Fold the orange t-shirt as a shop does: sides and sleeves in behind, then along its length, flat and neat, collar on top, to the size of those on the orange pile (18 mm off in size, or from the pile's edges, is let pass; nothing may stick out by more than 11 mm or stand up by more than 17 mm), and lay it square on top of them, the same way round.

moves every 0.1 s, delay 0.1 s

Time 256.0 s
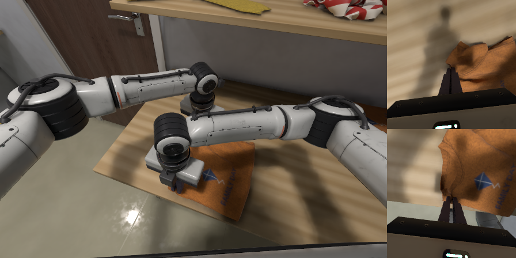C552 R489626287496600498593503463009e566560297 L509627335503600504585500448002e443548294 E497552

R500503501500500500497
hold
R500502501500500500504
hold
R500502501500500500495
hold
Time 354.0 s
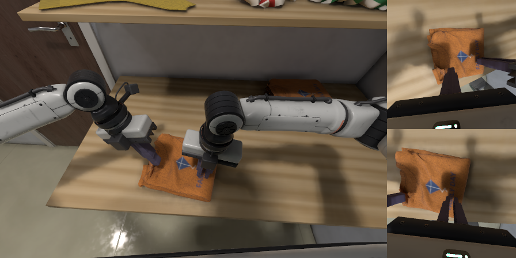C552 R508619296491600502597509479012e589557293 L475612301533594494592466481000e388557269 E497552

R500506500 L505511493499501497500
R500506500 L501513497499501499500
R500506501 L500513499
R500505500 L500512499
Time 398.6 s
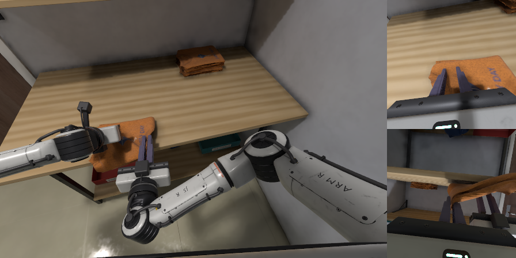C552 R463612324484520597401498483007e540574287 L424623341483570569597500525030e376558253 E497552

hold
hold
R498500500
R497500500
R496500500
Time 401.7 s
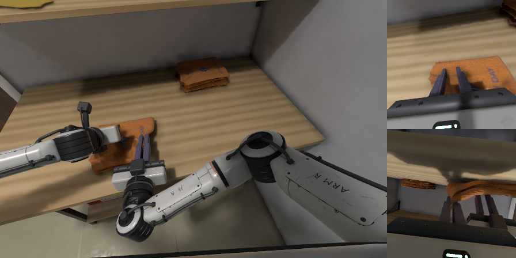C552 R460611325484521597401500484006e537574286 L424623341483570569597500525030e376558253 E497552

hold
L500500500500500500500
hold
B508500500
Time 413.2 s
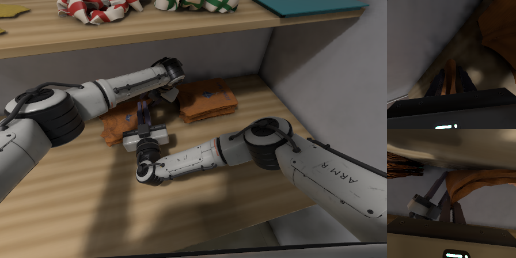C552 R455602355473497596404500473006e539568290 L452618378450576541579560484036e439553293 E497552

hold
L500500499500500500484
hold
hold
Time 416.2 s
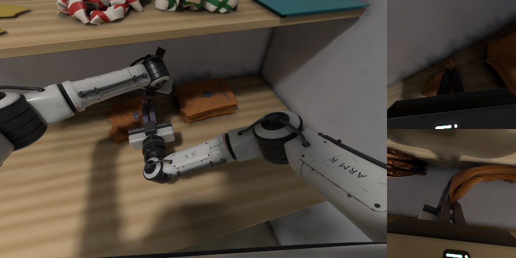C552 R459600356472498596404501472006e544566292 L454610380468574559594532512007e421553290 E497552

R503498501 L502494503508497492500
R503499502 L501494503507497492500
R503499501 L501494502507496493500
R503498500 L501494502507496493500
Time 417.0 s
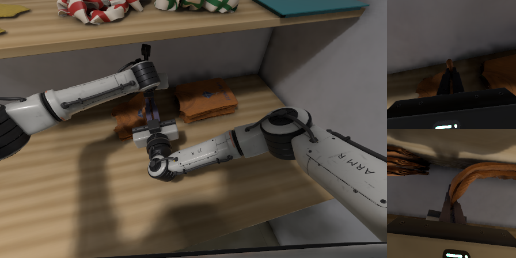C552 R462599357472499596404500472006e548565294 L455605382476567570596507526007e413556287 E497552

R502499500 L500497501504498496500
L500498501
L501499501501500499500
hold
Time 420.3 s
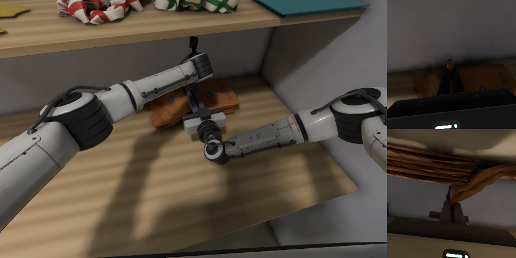C552 R499598368471500596404500471006e579555297 L491603394478564573596501528007e452554292 E497552

L500500500
hold
hold
R499499500501500498500 L499500500501499497500
R497497500502500496500 L497499500501499494500
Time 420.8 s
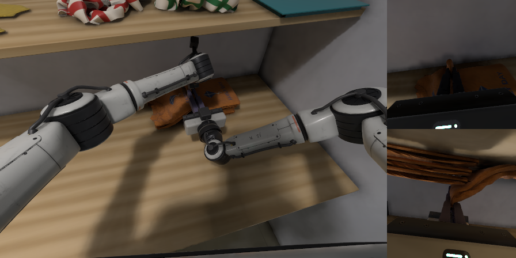C552 R499598368471500596404501471006e579555297 L491603394478564574596500528007e452554292 E497552

R496497499502500494500 L495498500501500494500
R495497498501500494500 L495498499502500494500
R494497498502500494500 L496498498502500493500
R494497498502500493500 L495497499502500493500
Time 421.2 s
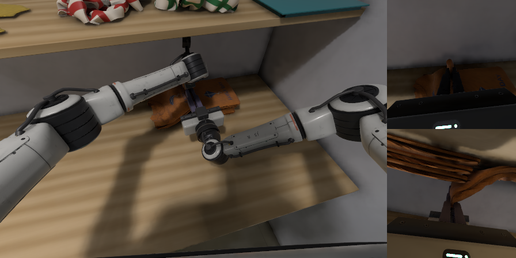C552 R497597367471500596405509472006e578554297 L489603393484564575595490529007e445555292 E497552

R494497498502500492500 L494496499502500493500
R493496498502500492500 L495496498503500492500
R493497498502500492500 L495496498503500491500
R492496498503500491500 L494496499502500491500
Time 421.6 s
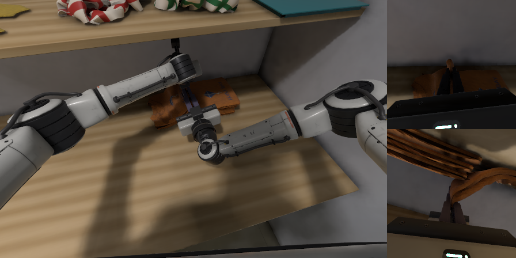C552 R494596366472500596406521472006e575552298 L487601392491563577594478528007e437557292 E497552

R492495498503500491500 L494495499502500491500
R492495497503500491500 L494495498503500491500
R492495497503500490500 L493494498503500490500
R492495497503500490500e489490503 L493494498503500490500
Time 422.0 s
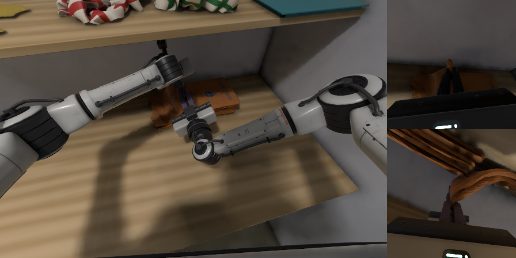C552 R490594365472500596410535473006e571550299 L484599392500560580590465527007e428560290 E497552

R492495497503500490500 L493494498503500490500
R492494498503500489500 L494494498503500489500
R492494498503500489500 L494493498504500489500
R492493497503500489500 L493493498504500489500
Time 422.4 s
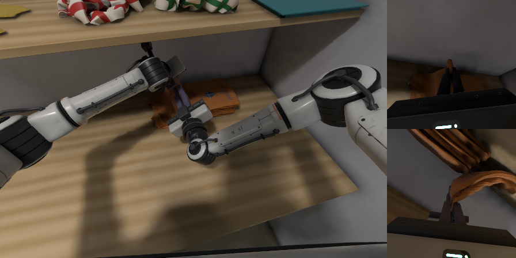C552 R487591364471500596417550475006e567547300 L481596391509556582583450525007e419563287 E497552

R491493497503500489500 L493491498503500488500
R491493497503500489500 L493491498503500488500
R492493497503500489500 L493491499504500489500
R492492497503500488500 L494492498504500489500
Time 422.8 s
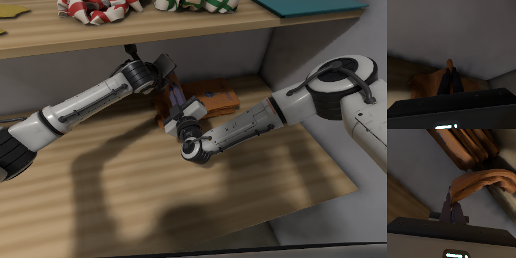C552 R483589363471500596427564478006e563543301 L478592390518549585573435522007e412566282 E497552

R492491498504500488500 L494490498503500488500
R492492498503500489500 L493490498503500488500
R493491498503500489500 L493490498504500489500
R492491497503500488500 L494489498504500489500
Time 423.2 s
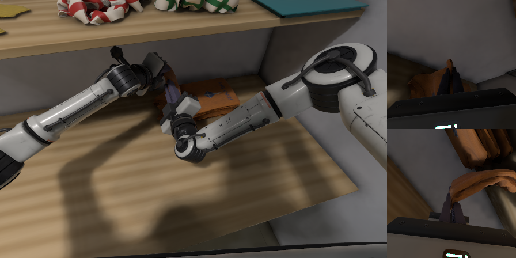C552 R480585362471500596439577482006e559539301 L475588389526541587560422519007e406569278 E497552

R492490497504500488500 L494488498504500488500
R492490497504500489500 L493488498504500488500
R492490498503500490500 L493488498503500489500
R493489498503500490500 L494488498503500490500
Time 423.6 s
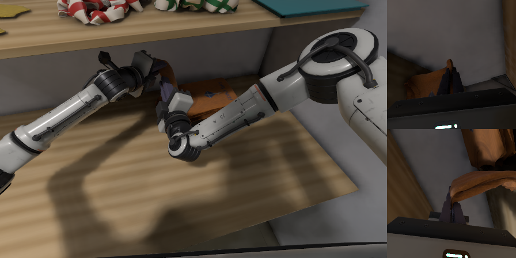C552 R476581361471500596453587486006e554534301 L473583388532531589546412514007e402572273 E497552

R494489498503500489500 L495488499504500490500
R495490498503500489500 L496488499504500489500
R496489499503500490500e493486498 L497487499503500490500
R497490499503500491500e492484497 L498488499503500490500
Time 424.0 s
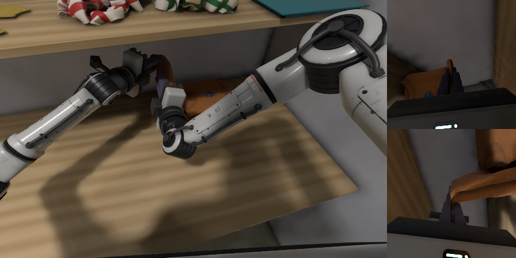C552 R474576360471500596468594490006e551529301 L470578387536522591532406510007e399575269 E497552

R498490499502500491500e493485497 L498488500503500490500
R499490500502501491500e497488498 L499489500503500491500
R499489500503500492500 L499488500503500492500
R498491499502500492500 L499490500502500492500
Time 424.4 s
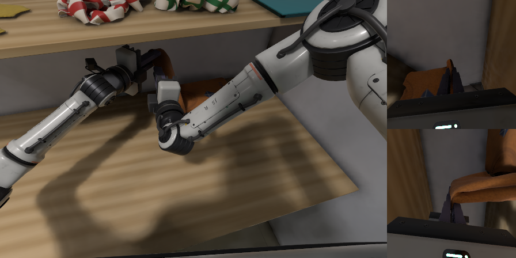C552 R473571360472500596481598494006e549522300 L470573387539513591519402506007e399578266 E497552

R498491499502500492500 L499490500502500492500
R499491500502500493500 L500490499503500493500
R500492500502500494500 L500490500503500493500
R500492500502500494500 L500491500502500494500
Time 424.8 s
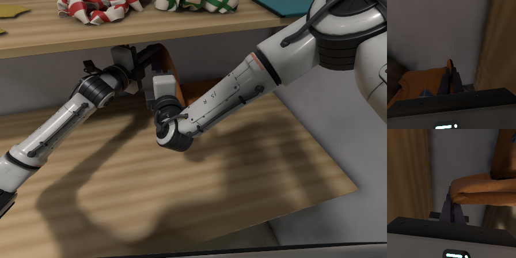C552 R472567360471500596492600497006e548518299 L469568387540505592508400502007e401581265 E497552

R500493500502500494500 L499491500501500494500
R500494500502500495500 L500493500501500495500
R500496500 L500496500501500497500
hold
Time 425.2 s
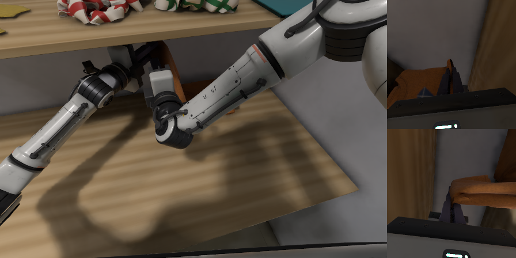C552 R472565360471500596500600500006e547514298 L469565387540501592500400501007e402583264 E497552

hold
hold
hold
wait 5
R497500498499501499500 L498499499
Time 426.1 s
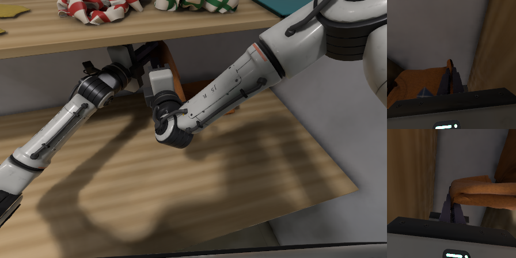C552 R472564360471500596500600500006e547514298 L469565387540500592500400501007e402583264 E497552

R495500497 L496498498
R494499497 L494498497
R494499498499500499500 L494499498
R494499498 L494500499499499499500
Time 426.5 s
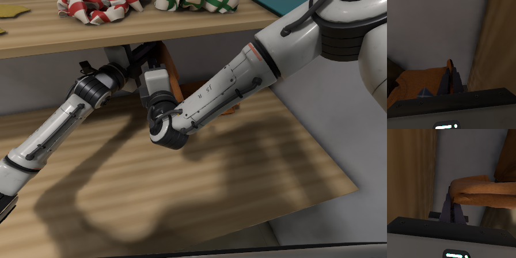C552 R470564359472501596500600499006e546514297 L467564386540500592500400501007e401582263 E497552

R494498498499500500500 L494501498
R494499498499500500500 L494501498499500499500
R493500498499500499500 L494500498
R493500498499500499500 L494500498499500500500
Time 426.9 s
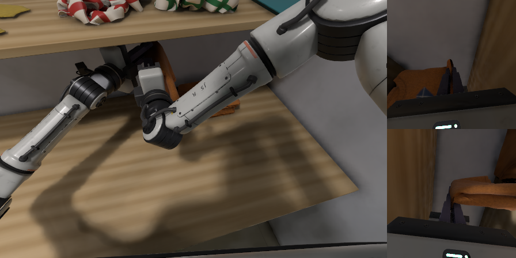C552 R468564358472503596501600497006e544514297 L465565385540501592499400502007e399582262 E497552

R494500498 L494501498498500500500
R494500498498500500500 L494500498
R493500498 L493501498499500499500
R493500498499500499500 L493503497498500499500
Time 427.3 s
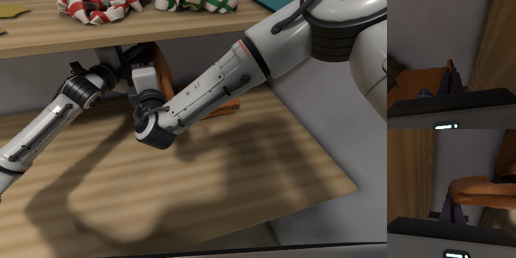C552 R465564357472505596501600495006e542514296 L462565384540503592499400504007e396580261 E497552

R493501497498500499500 L493503497498500500500
R494502497498500500500 L493503498
R495502498 L495503499499500500500
R496503499499500501500 L496504499498500500500
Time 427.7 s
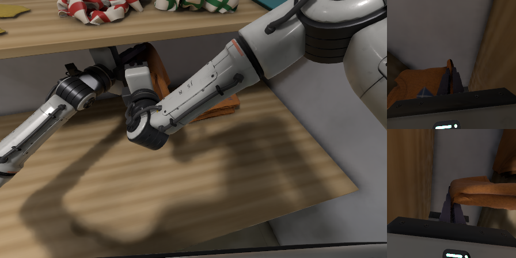C552 R462565356472507596502600493006e540514296 L459566383540505592499400506007e393578260 E497552

R498502500 L498502499499500501500
R501503500499500501500 L501503500
R503504501499500502500 L503504501499501502500
R504504501 L505505501
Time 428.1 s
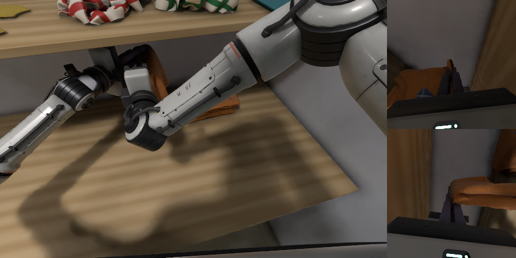C552 R461566356472508596500600491006e540515296 L459568383540507592500400508007e392578259 E497552

R505503501500500501500 L505503502500500502500
R506502502499500502500 L505502502
R506501502499500502500 L505501502499500501500
R505500501 L505501502499500501500
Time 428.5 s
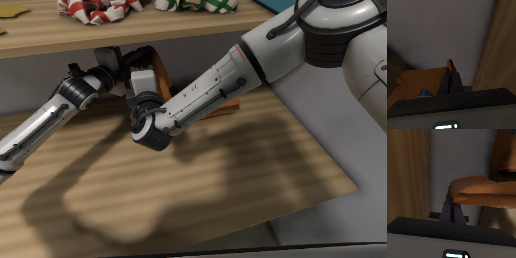C552 R464567357472508596497599490006e542516297 L461569384540509591503400508007e393577261 E497552

R505501501500500501500 L506501502499500501500
R506500502 L506501502499500501500
R507501503499500501500 L507500502500500501500
R507500502499500501500 L507500502500500501500
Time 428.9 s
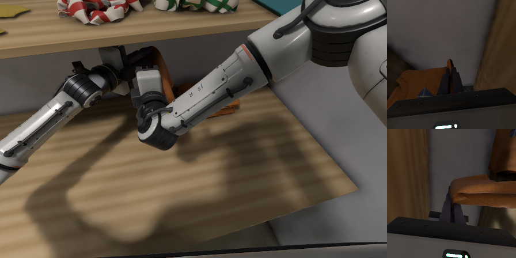C552 R466567357472508596495599490006e544516297 L463570385540511591505401510007e394577262 E497552

R507500502500500501500 L507501502500500501500
R507500502500500501500 L506500502500500501500
R507501502 L507501502499500501500
R507501502500501501500 L507500502499500501500
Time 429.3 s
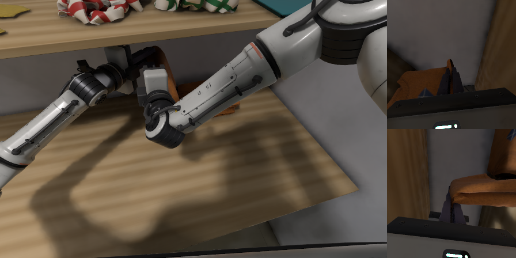C552 R469567358472508596493599489006e547515298 L466570386540512591507401510007e396577264 E497552

R507500503 L507500502500500501500
R507500502499500501500 L507500502
R507500502 L507500502
R507500502 L507500502500500500500
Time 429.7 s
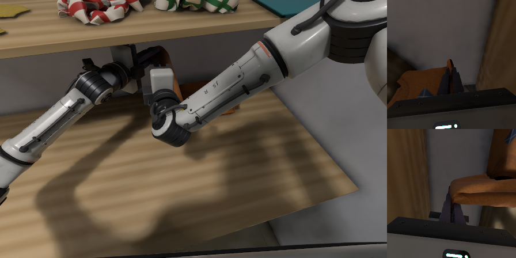C552 R472567359472509596492599489006e550515298 L470570387540513591508401510007e399577266 E497552

R507500502 L506500502500500501500
R506500502 L506500502
R505500502500500501500 L506500502
R504500501 L503500501499500500500
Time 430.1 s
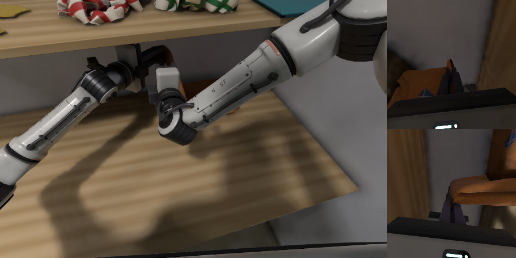C552 R475567360472508596491599489006e552515299 L472570388540513591509401510007e401578268 E497552

hold
L500500500
hold
hold
